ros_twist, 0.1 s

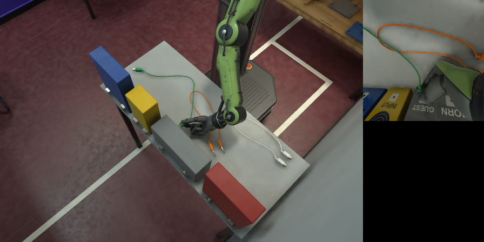R 160 -655 51, -72 -69 -9, 8 4 -100, 2, tips 17 34 124, 16 57 126, 6 45 62, -10 43 56. Camera 510 -955 1029, -34 27 -90, 68 74 -3

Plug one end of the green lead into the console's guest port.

twist: {linear: {x: 0.002, y: -0.006, z: -0.008}, angular: {x: 0.09, y: 0.04, z: 0.04}}
gripper: {position: 0.000}
thumb: {thumb_x: 0.000, thumb_y: 0.000, thumb_z: 0.000}
index: {index_x: 0.000, index_y: 0.000, index_z: 0.000}
middle: {middle_x: 0.000, middle_y: 0.000, middle_z: 0.000}
ring: {ring_x: 0.000, ring_y: 0.000, ring_z: 0.000}
